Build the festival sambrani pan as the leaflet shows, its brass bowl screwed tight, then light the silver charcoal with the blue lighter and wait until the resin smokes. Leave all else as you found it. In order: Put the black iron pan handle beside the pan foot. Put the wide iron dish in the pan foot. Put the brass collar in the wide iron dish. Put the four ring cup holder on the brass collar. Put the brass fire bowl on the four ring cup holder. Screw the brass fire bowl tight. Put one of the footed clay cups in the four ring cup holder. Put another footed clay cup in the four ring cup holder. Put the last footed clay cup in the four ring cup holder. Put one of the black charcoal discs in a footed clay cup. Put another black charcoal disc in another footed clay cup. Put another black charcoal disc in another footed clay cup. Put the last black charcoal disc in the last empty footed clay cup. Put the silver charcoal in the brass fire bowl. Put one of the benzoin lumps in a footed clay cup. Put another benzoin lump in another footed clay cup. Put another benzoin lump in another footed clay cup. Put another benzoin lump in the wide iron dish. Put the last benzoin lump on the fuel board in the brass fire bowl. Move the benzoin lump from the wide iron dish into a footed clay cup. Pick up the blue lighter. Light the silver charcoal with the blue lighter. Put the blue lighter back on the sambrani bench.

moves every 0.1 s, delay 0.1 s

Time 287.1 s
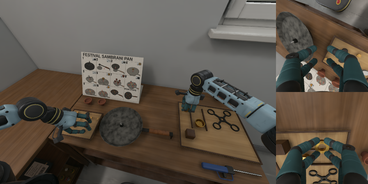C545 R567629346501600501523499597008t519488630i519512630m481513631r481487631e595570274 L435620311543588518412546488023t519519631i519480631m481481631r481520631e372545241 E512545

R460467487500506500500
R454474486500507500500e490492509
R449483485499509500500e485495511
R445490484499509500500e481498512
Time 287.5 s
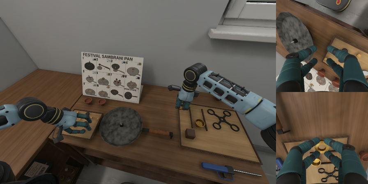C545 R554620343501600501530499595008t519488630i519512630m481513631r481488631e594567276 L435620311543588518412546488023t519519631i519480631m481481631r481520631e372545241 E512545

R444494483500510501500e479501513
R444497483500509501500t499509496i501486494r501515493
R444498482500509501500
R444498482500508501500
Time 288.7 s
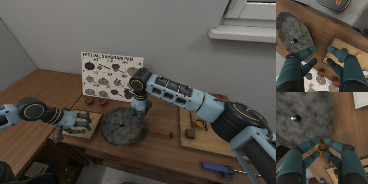C545 R496617326501600499558500581008t519488630i519512630m481513631r481488630e561569288 L435620311543588518412546488023t519519631i519480631m481481631r481520631e372545241 E512545

R449498484501508500500i501486494m501485493r501514493
R454500486501508500500i501486494m501485493r501514493
R462502487500507500500i501486495m501485494r501514494
R474508491i501486495m501485494r501514494
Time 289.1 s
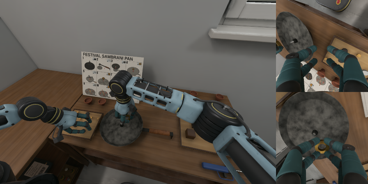C545 R482617322502600500565499576008t519488630i519512630m481513631r481488630e550568288 L435620311543588518412546488023t519519631i519480631m481481631r481520631e372545241 E512545

R485513494i501486494m501485494r501514494
R493515497
R498512498501500501500
Ri501486494m501485494r501514494
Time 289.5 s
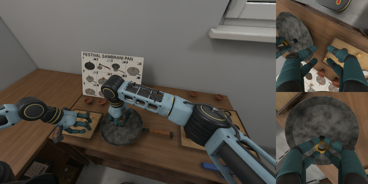C545 R476622321501600499567499575008t519488630i519512631m481513631r481488630e544570287 L435620311543588518412546488023t519519631i519480631m481481631r481520631e372545241 E512545

Ri501486494m501485494r501514494
R501501499i501486494m501485494r501514494
Ri501486494m501485494r501514494
R501500499i501486494m501485494r501514494
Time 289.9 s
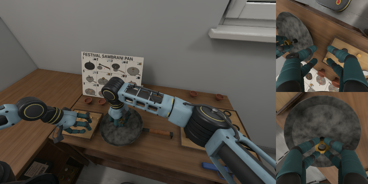C545 R476622320501600500566499575008t519488630i519512631m481513631r481488630e544571287 L435620311543588518412546488023t519519631i519480631m481481631r481520631e372545241 E512545

Ri501486494m501485494r501514494
Ri501486494m501485494r501514494
R501500499i501486494m501485494r501514494
R500502499i501486494m501485494r501514494
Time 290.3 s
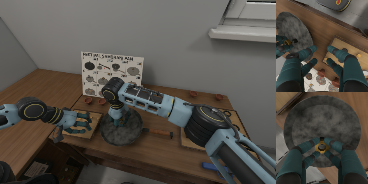C545 R476622320501600500566499575008t519488630i519512631m481513631r481488630e544571286 L435620311543588518412546488023t519519631i519480631m481481631r481520631e372545241 E512545

R500504500i502486494m502485494r501514494
R500505500i502486494m502485493r502514494
R500505500i502486494m502485493r502514494
R500505499i502486494m502485493r502514494
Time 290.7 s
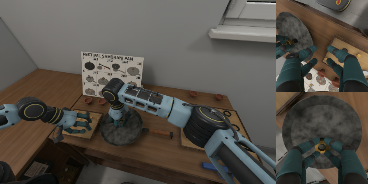C545 R476624321501600500566499575008t519488630i519512631m481513631r481488630e544571286 L435620311543588518412546488023t519519631i519480631m481481631r481520631e372545241 E512545

R501505499i502486494m502485494r502514494
R501506498i502486494m502485494r502514494
R501506499i502486494m502485494r502514494
R501506499i502486493m502485493r502514494
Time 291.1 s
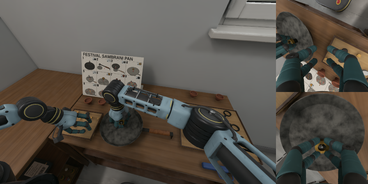C545 R476626321501600500566499575008t519488630i519512631m481513631r481488630e544572286 L435620311543588518412546488023t519519631i519480631m481481631r481520631e372545241 E512545

R501506499i502486493m502485493r502514494
R500506498i502486494m502485493r502514494
R500506498i502487494m502485493r502514494
R500506499i502487494m502485493r502514494
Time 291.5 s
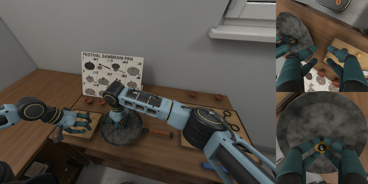C545 R476628321501600500567499575008t519488630i519512630m481513631r481488630e543573286 L435620311543588518412546488023t519519631i519480631m481481631r481520631e372545241 E512545

R501506499i502486494m502485493r502514494
R501505499i502486494m502485493r502514494
R501504499i502486494m502485493r502514494
Ri502486494m502485493r502514494
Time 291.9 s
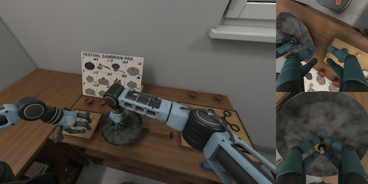C545 R476631321501600500566499575008t519488630i519512630m481513631r481488630e543574285 L435620311543588518412546488023t519519631i519480631m481481631r481520631e372545241 E512545

R501501499i502486494m502485493r502514494
R501501499t498509496i502486494m502485493r502514494
Ri502487494m502485493r502514494
Ri502487495m502485494r502514494
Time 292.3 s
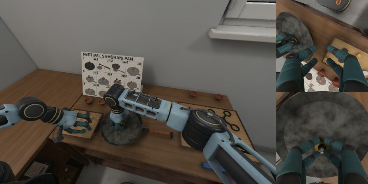C545 R476631321501600500566499575008t519488630i519512630m481513630r481488630e543574285 L435620311543588518412546488023t519519631i519480631m481481631r481520631e372545241 E512545

Ri502487495m502485494r502514494
R501499499i502487495m502485494r502514494
Ri502487494m502485493r502514494
Ri502486494m502485493r502514494
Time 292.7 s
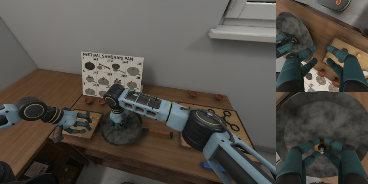C545 R476631321501600500566499575008t519488630i519512630m481513631r481488630e543574285 L435620311543588518412546488023t519519631i519480631m481481631r481520631e372545242 E512545

Ri502486494m502485493r502514494
Ri502486494m502485493r502514494
Ri502486494m502485493r502514494
Rt499505498i501492497m501491497r501508497
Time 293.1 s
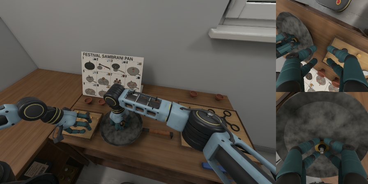C545 R476631321501600500566499575008t519488630i519512630m481513631r481488630e543574285 L435620311543588518412546488023t519519631i519480631m481481631r481520631e372545241 E512545

Rt500501500i500499500m500498500r500501500
Rt500498500i500502500m500502500r500498500
Rt500497500i500504500m500504500r500497500
Rt500492500i500509500m500508500r500492500
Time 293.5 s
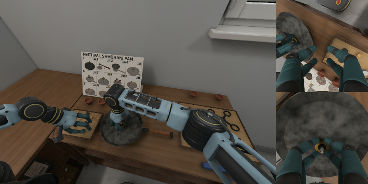C545 R476631321501600500566499575012t519486630i519514631m481515631r481486631e543574285 L435620311543588518412546488023t519519631i519480631m481481631r481520631e372545241 E512545

Rt500489500i500511500m500511500r500490500
Rt500492500i500510500m500509500r500491500
Ri500505500r500495500
R501497498m500501500
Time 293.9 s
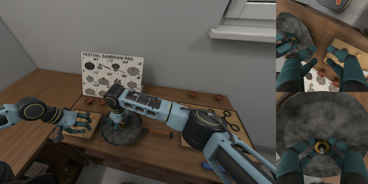C545 R476631321501600500566499575033t519476630i519525631m481525631r481476631e543574285 L435620311544588518412546488023t519519631i519480631m481481631r481520631e372545241 E512545

R501489498
R502477498
R506463499
R516458500
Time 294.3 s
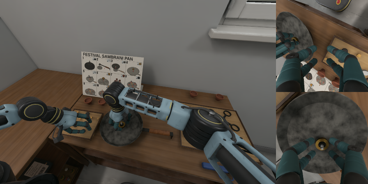C545 R476627321501600500566499575033t519475630i519525631m481525631r481475631e544573286 L435620311544588518412546488023t519519631i519480631m481481631r481520631e372545241 E512545

R534466502500501500500
R550478504500502500500
R561490506e553500501
R566497506499502499500e556501496
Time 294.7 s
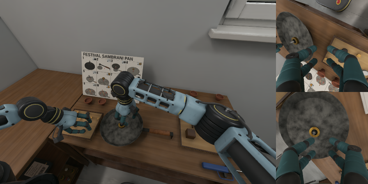C545 R490616322500600501568499574033t519475630i519525631m481525631r481475631e558571288 L435620311544588518412546488023t519519631i519480631m481481631r481520631e373545241 E512545

R568500505499502499500e555502492
R568501505499502499500e554502488
R567502504499502500500e552502485
R567503504499502500500
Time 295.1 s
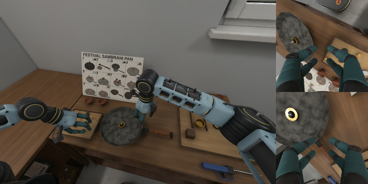C545 R508616324500600501569499573033t519475630i519525631m481525631r481475631e571571286 L435620311544588518412546488023t519519631i519480631m481481631r481520631e372545241 E512545

R568503504499502499500
R568502505500502499500
R567502505500503499500
R567502506
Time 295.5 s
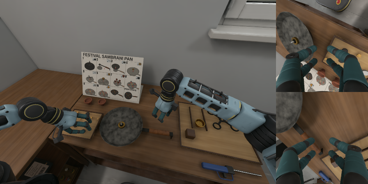C545 R533617326500600501571499571033t519475630i519525631m481525631r481475631e591572277 L435620311544588518412546488023t519519631i519480631m481481631r481520631e372545241 E512545

R567502506
R567502506499502499500
R567502505e529493476
R567502505500503500500e527492476
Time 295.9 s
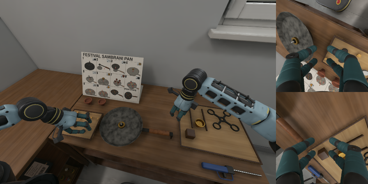C545 R552618328501600500572500569033t519475630i519525631m481525631r481475631e599571271 L435620311544588518412546488023t519519631i519480631m481481631r481520631e372545241 E512545

R567501506
R568501506500502500500
R568501506500502499500
R568501505500502499500
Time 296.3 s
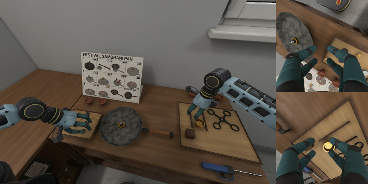C545 R577619331500600500574500567033t519475630i519525631m481525631r481475631e609569262 L435620311544588518412546488023t519519631i519480631m481481631r481520631e372545241 E512545

R567501505500502499500
R566502505501502499500
R565506505501502499500
R562511505501503499500
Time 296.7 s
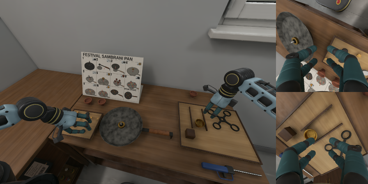C545 R596619333500600500575500566033t519475630i519525631m481525631r481475631e611568258 L435620311543588518412546488023t519519631i519480631m481481631r481520631e372545241 E512545

R558517504e501499500
R552520503500503499500
R545520503
R535517503501502499500
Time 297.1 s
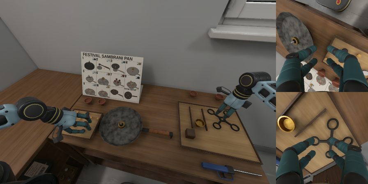C545 R616625335500600499577500563033t519475630i519525631m481525631r481475631e612567258 L435620311543588518412546488023t519519631i519480631m481481631r481520631e372545241 E512545

R525513502
R516508501
R508504500
hold
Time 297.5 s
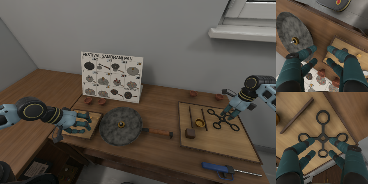C545 R623629335501600500578500563033t519475630i519525631m481525631r481475631e610568259 L435620311543588518412546488023t519519631i519480631m481481631r481520631e372545241 E512545

hold
hold
hold
hold
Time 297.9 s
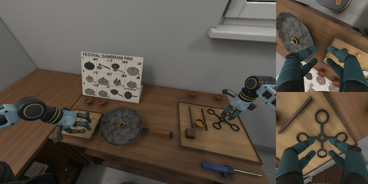C545 R623629335501600500578499562033t519475630i519525631m481525631r481475631e610568259 L435620311543588518412546488023t519519631i519480631m481481631r481520631e372545241 E512545

R499500500
hold
hold
hold
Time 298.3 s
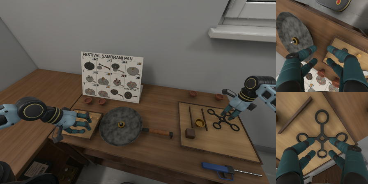C545 R623629335501600500578499562033t519475630i519525631m481525631r481475631e610568260 L435620311543588518412546488023t519519631i519480631m481481631r481520631e372545241 E512545

R500499499
Rt500496502i500504502m500504502r500496502
Rt500484504i500516504m500516504r500484504
Rt500472503i500530502m500530502r500470502
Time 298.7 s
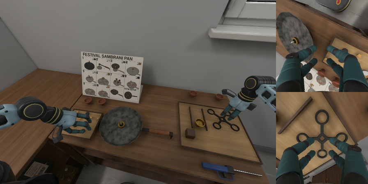C545 R623629335501600500578499562038t519473632i519527632m481527632r481473632e610568260 L435620311543588518412546488023t519519631i519480631m481481631r481520631e372545241 E512545

Rt500466499i500535499m500536499r500464499
Rt500474497i500528497m500528497r500472497
hold
Rm500507498
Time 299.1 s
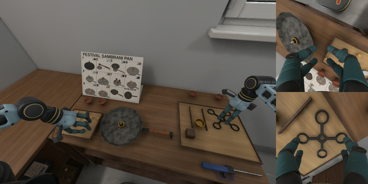C545 R623629335501600500578499562108t519437632i519562633m481562633r481438633e610568260 L435620311543588518412546488023t519519631i519480631m481481631r481520631e372545241 E512545

hold
Rt500502499i500497499m500498499r500502499
R500501499t500511499i500488499m500489499r500511499
R500502499t500511500
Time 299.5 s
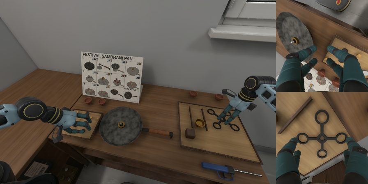C545 R623629335501600500578499562111t519436631i519564631m481564631r481436631e610568260 L435620311543588518412546488023t519519631i519480631m481481631r481520631e372545241 E512545

R500505499t500512500i500489500m500489500r500511500
R500508499t500512500i500488500m500489500r500512500
R500510499t500512496i500488496m500488498r500512497
R500511499t500512490i500488492m500489494r500512493
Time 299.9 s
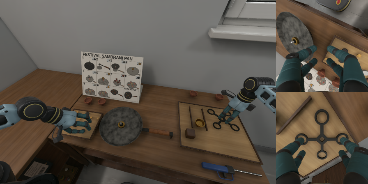C545 R623631336501600500578499562080t519452631i519549631m481550631r481450631e610569260 L435620311543588518412546488023t519519631i519480631m481481631r481520631e372545241 E512545

R500511499t500517483i500485485m500487487r500514486
R499512499t500514485i500485484m500484483r500516484
R499511499500500500500t501510488i500488486m500486485r500513486
R500511499t501508493i500491490m500490489r500509489
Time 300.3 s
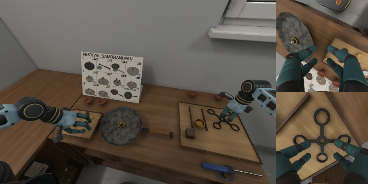C545 R623635336501600500578499562043t518471614i519531617m481533618r481468617e609570260 L435620311543588518412546488023t519519631i519480631m481481631r481520631e372545241 E512545

R500510498t500508497i500492495m500492494r500508494
R500508499t500503499i500492498m500492497r500508497
R500506499t500504500i500497499m500497498r500503499
Ri500496499m500496499r500504499
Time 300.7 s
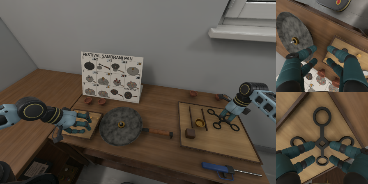C545 R623638335501600500578499562026t519479610i519521610m481522610r481478610e608572261 L435620311543588518412546488023t519519631i519480631m481481631r481520631e372545241 E512545

R500502499t500502498i500498498m500497498r500502498
Rt500501500i500498500m500497500r500502500
hold
hold
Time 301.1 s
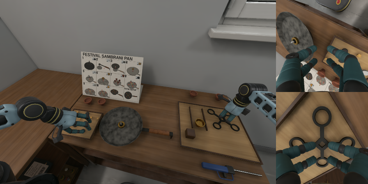C545 R623639335501600500578499562022t519481609i519519609m481519609r481480609e608572261 L435620311543588518412546488023t519519631i519480631m481481631r481520631e372545241 E512545

hold
hold
hold
R500500499
